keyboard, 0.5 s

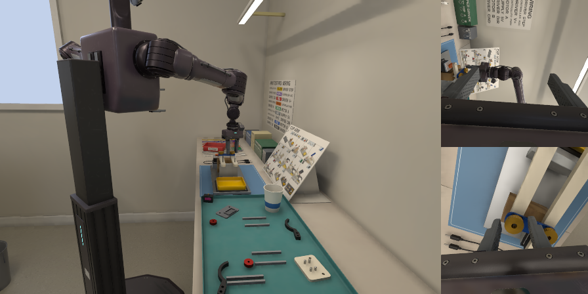R 69 362 1269, 0 100 0, -85 0 -53, 42. L -335 108 1447, 100 0 4, 0 -100 0, 110. Base. Camera 1349, 0 26 97, 100 -2 0

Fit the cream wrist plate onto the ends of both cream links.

R> a1 r39 s3
